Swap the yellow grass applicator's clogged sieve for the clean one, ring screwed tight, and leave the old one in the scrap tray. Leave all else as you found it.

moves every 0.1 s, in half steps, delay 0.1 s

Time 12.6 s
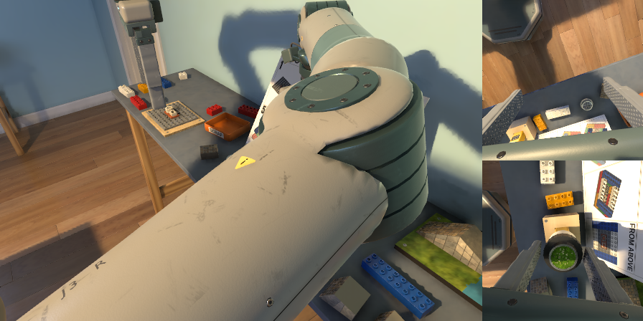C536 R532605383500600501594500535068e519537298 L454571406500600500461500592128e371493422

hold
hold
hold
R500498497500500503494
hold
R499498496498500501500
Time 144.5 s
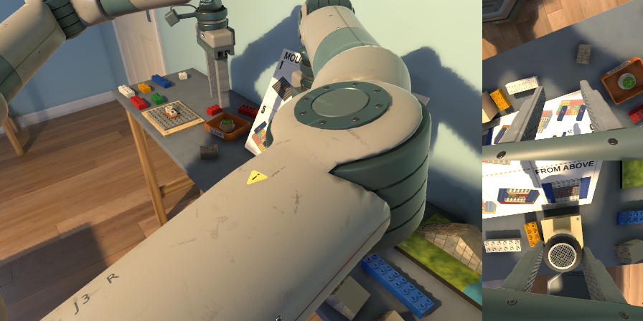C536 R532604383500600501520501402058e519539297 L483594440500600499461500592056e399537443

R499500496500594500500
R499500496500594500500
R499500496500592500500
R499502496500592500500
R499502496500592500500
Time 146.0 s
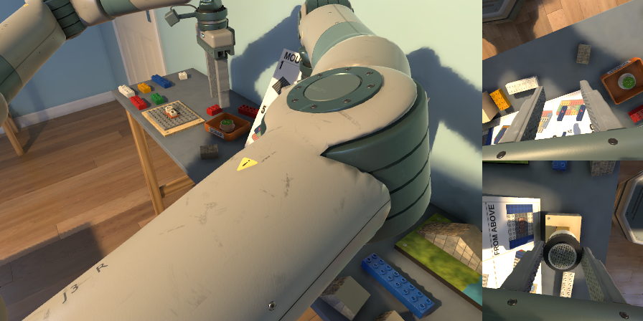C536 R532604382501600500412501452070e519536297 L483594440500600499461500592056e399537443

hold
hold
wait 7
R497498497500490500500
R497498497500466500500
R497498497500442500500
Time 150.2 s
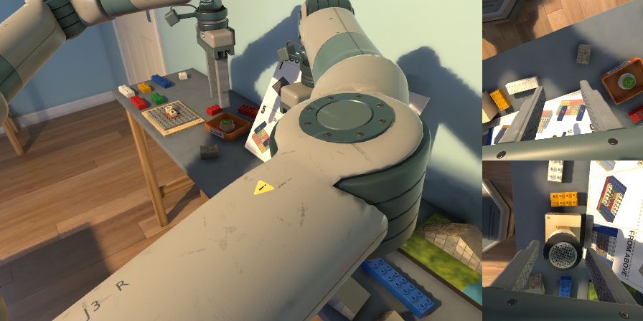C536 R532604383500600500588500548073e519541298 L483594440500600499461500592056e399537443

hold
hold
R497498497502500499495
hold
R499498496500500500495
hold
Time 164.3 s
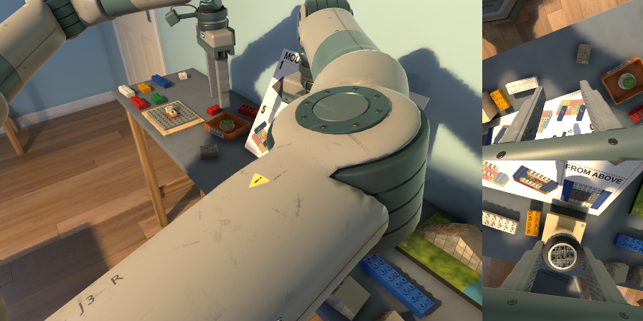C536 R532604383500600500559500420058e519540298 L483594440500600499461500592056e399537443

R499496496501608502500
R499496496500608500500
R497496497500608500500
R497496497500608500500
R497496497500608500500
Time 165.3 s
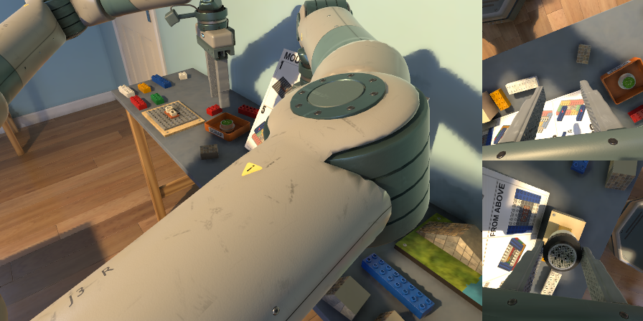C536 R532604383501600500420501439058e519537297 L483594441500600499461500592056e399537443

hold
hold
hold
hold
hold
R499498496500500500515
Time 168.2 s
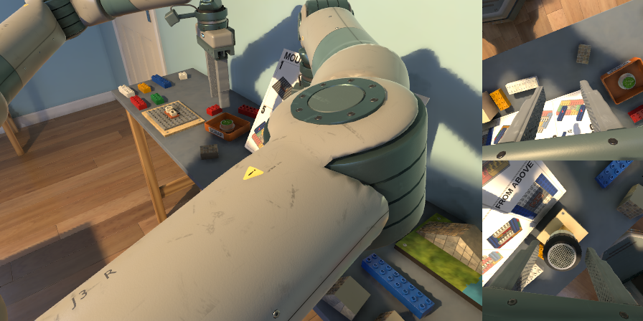C536 R532604383500600500476500403073e519539298 L483594440500600499461500592056e399537443

R497498497502416499500
R499496496500416500500
R499496496500416500500
R497498497500418500500
R497498497500418500500
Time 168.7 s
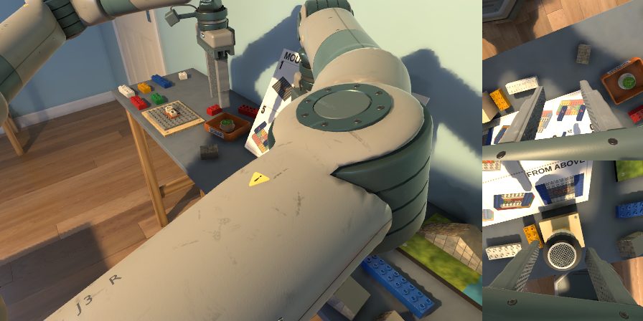C536 R532604383500600500533500406073e520540297 L483594440500600499461500592056e399537443

R499498498499416498500
R499498498499416498500
R497498497500416500500
R499498496500416500500
R499498496500416500500
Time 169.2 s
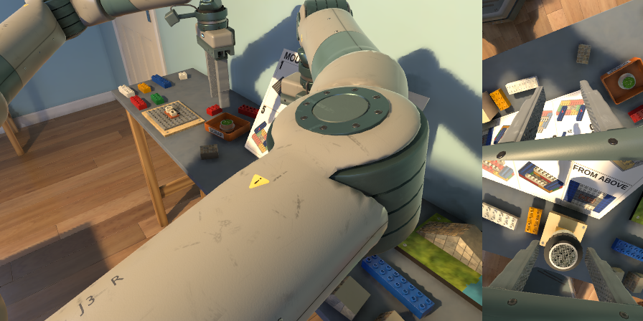C536 R532604383500600500580500439073e519540298 L483594441500600499461500592056e399537443

R499498496500416500500
R497498497500416500500
R497498497500416500500
R497498497500418500500
R499498496500418500500
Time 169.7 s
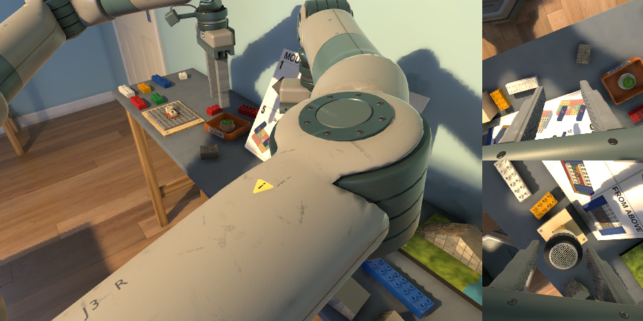C536 R532604383500600500599500488073e520541298 L483594440500600499461500592056e399537443

R500498497500416500500
R500498497500416500500
R500498497500426500500
R497498497500450500500
hold
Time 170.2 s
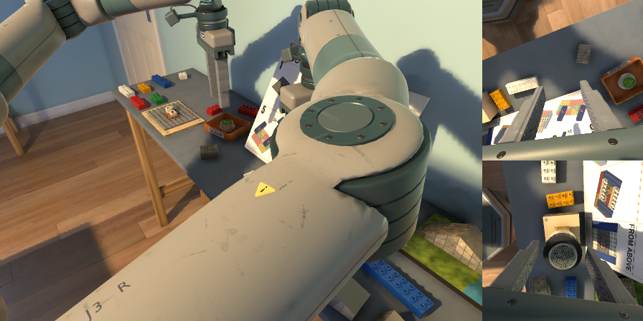C536 R532604383500600500591500541073e520542298 L483594440500600499461500592056e399537443

hold
hold
hold
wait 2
R499496496502500499495
hold
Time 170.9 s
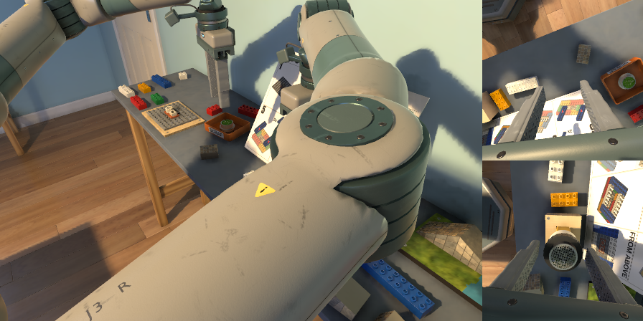C536 R532604383500600500588500548073e520542298 L483594440500600499461500592056e399537443

R499496496502500499495
R499498496500500500495
R499498496500500500495
R497498497500500500495
R497498497500500500495
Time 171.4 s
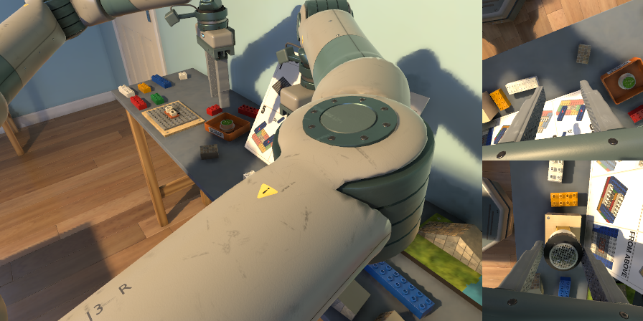C536 R532604383501600500588499548059e520542297 L483594440500600499461500592056e399537443

R497498497500500500495
hold
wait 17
R499498496500512500500
R499498496500542500500
R497498497501574502500
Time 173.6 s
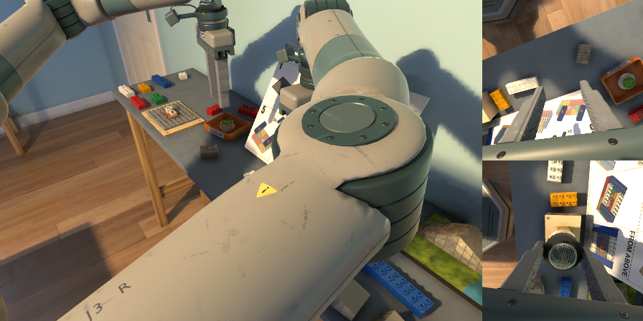C536 R532604383501600500589499545058e520542298 L483594440500600499461500592056e399537443

R497498497501594502500
R497498497501604502500
R497498497500606500500
R497498497500608500500
R497498497500608500500
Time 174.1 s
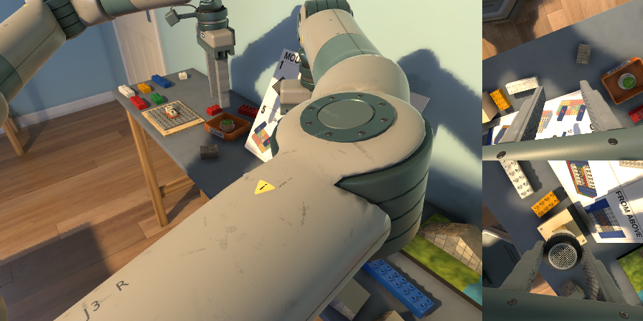C536 R532604383500600500597500474058e520541298 L483594440500600499461500592056e399537443

R497498497501608502500
R497498497503608500500
R497498497502608499500
R497498497500608500500
R499498496500608500500
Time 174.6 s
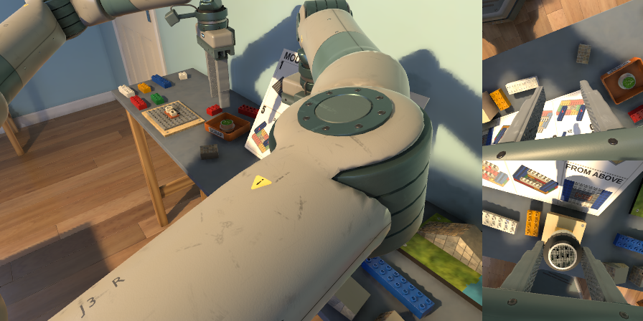C536 R532604383501600500554500416058e520540298 L483593440500600499461500592056e399537443

R499496496501610502500
R497498497500496500500
hold
hold
hold
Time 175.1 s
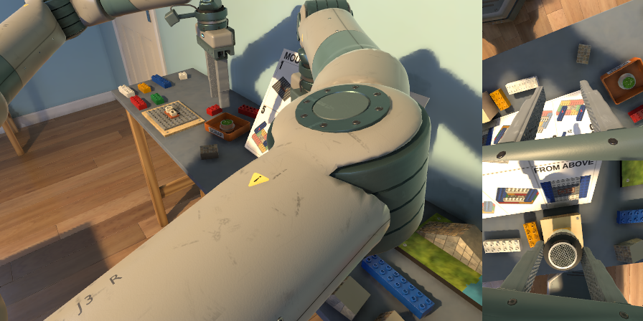C536 R532604383500600500538500407058e519540298 L483594440500600499461500592056e399537443

R497498497
R497498497500500500515
hold
hold
R499498496
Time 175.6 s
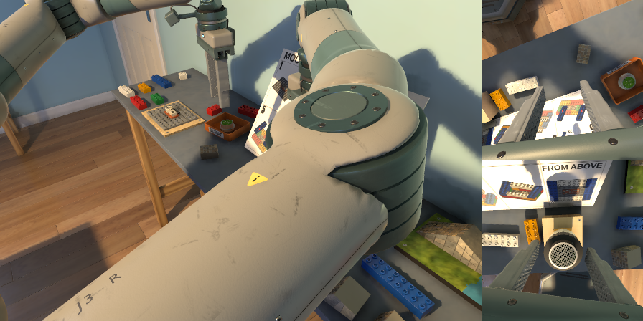C536 R532604383500600500541500409074e519540298 L483594440500600499461500592056e399537443

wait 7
R499498496500492500500
R499498496500470500500
R499498496500446500500
R497498497500428500500
R499498498500420500500
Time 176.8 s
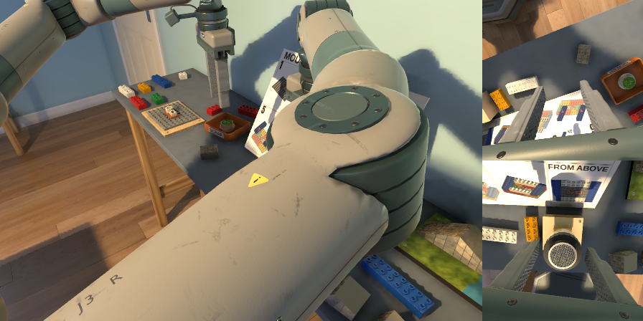C536 R532605383500600500556500417074e519540298 L483594440500600499461500592056e399537443

R499498498500418500500
R500498497500416500500
R499498496500416500500
R499498496500416500500
R497496497500424500500
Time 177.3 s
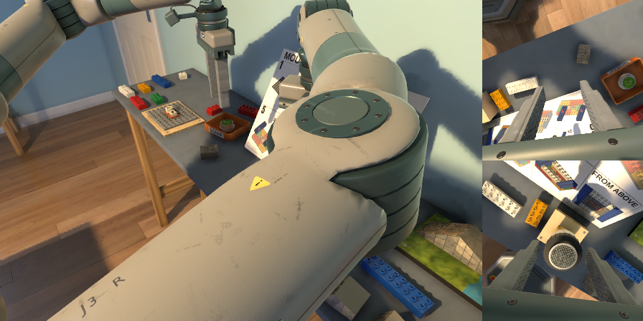C536 R532605383500600500592500461074e519541298 L483594441500600499461500592056e399537443

R497496497502448499500
R497498497502472499500
hold
hold
hold
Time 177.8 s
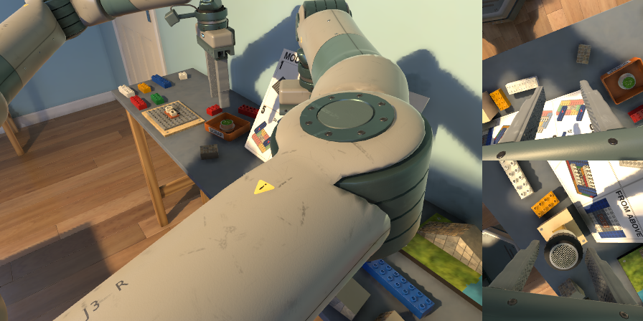C536 R532605383501600500599499489074e520541297 L483594440500600499461500592056e399537443

hold
hold
R500496497500500500495
hold
R497496497500500500495
R497498497
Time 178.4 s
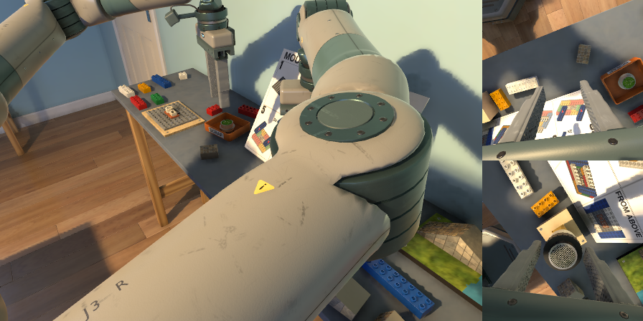C536 R532604383501600500599499489064e520541298 L483594440500600499461500592056e399537443

R497498497500500500495
hold
R497498497500500500495
hold
hold
hold
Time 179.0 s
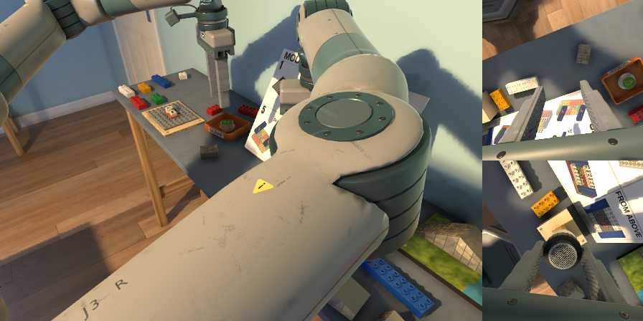C536 R532604383501600500599499489059e520541298 L483594440500600499461500592056e399537443

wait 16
R499498496500502500500
R499498496500510500500
R499498496500520500500
R499498496500526500500
R497498497500528500500
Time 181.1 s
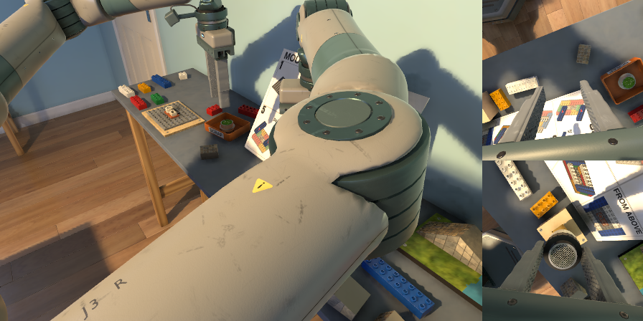C536 R532604383501600500598499482059e520541298 L483594441500600499461500592056e399537443

R497498497500532500500
R497498497500494500500
hold
hold
R499498496
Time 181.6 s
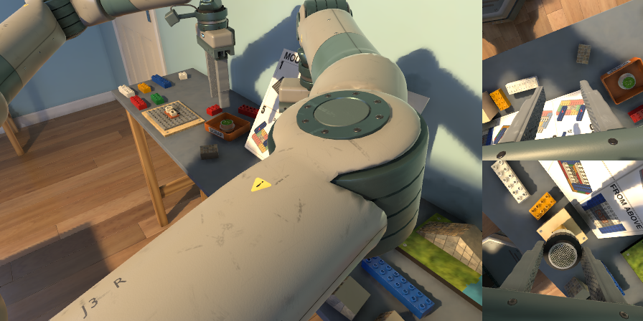C536 R532604383501600500598499479058e519541298 L483594441500600499461500592056e399537443

hold
R499498496502496499516
hold
hold
R499498496500498500500
hold
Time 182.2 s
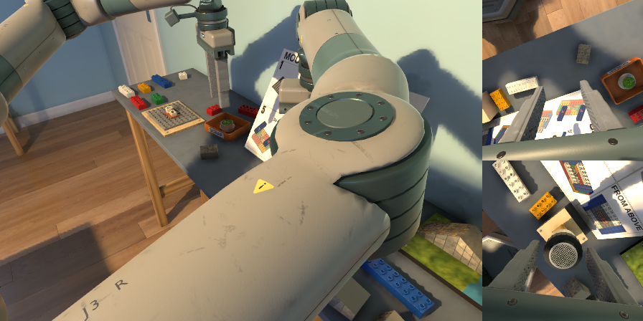C536 R532604382501600500598499481074e520541298 L483594440500600499461500592056e399537443

hold
hold
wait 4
R499486498500498500500
R497476497500496500500
R497464497500494500500
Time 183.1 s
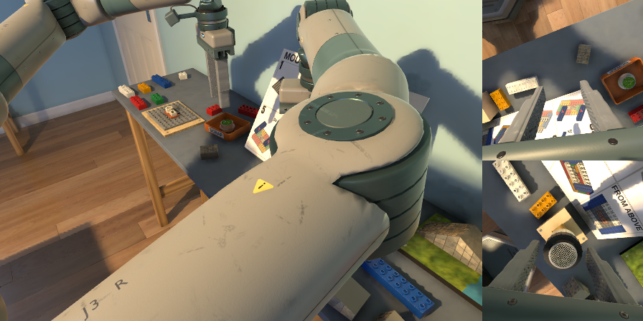C536 R532604382501600500598499481074e520541298 L483594440500600499461500592056e399537443

R497456497500492500505
R498446494500490500500
R498438491500488500500
R499432483500488500500
R498432476500486500503
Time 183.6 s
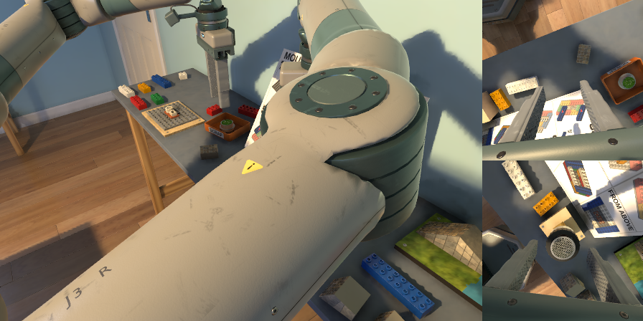C536 R532594382501600500599499488079e518535298 L483594441500600499461500592056e399537443

R501438469500486500500
R498450463500486500503
R499458454500484500500
R499462447501484502503
R501464438501484502500
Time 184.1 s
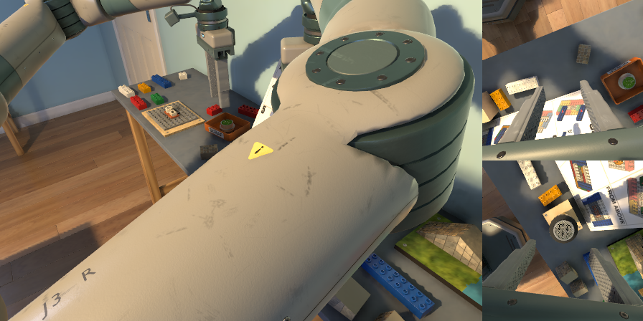C536 R532584376501600500600499498088e522529291 L483594440500600499461500592056e399537443

R502466429500484500503
R501470422500484500500
R500476418498484501503
R500480413498484501500
R500484410498486501503
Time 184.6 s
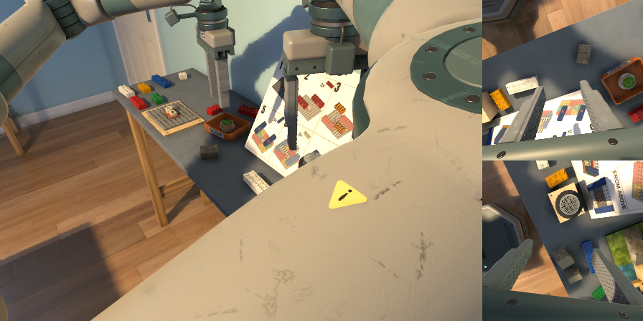C536 R532578362501600500600499509094e531525276 L483593440500600499461500592056e399537443

R500486410500486503500
R501488412500488503500
R502492416500488503500
R501494422498490501500
R502498432498490501500
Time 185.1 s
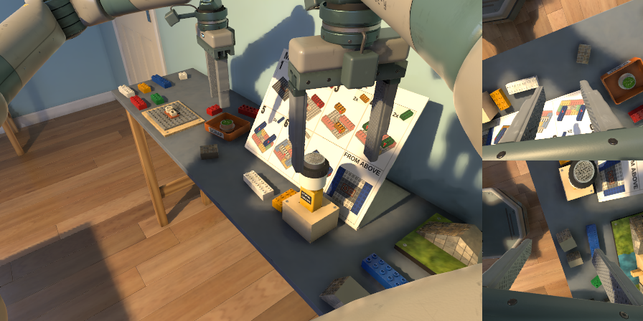C536 R532576345500600501598500518097e537525260 L483593440500600499461500592056e399537443

R501498440498492501506
R500500459
hold
R500498490500500500497
R499498496
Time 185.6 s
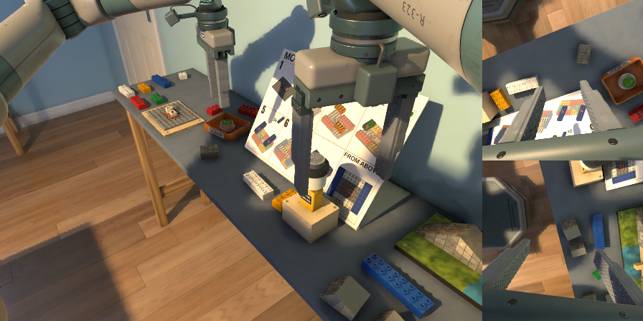C536 R532576337500600500598500522103e540526253 L483593440500600499461500592056e399537443

hold
R499498496
hold
hold
hold
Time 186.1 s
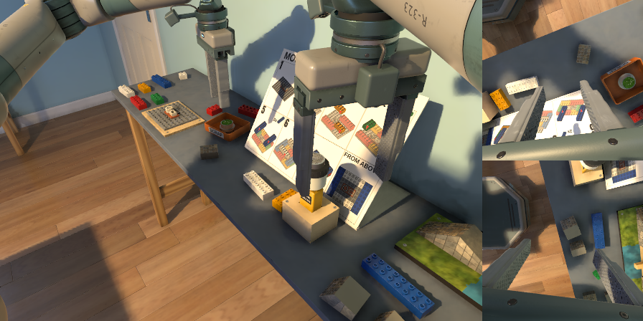C536 R532576336500600500598500522100e540525253 L483594440500600499461500592056e399537443

hold
hold
hold
hold
hold
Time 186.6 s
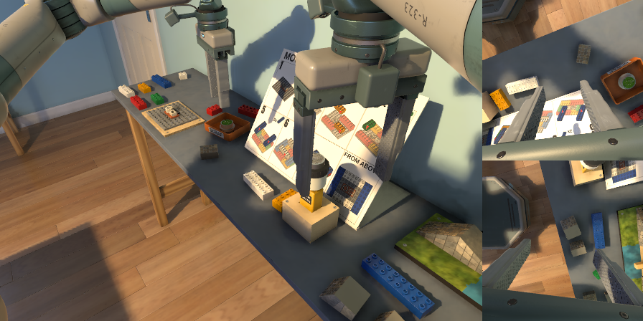C536 R532576336500600500598500522100e540525253 L483594440500600499461500592056e399537443

done
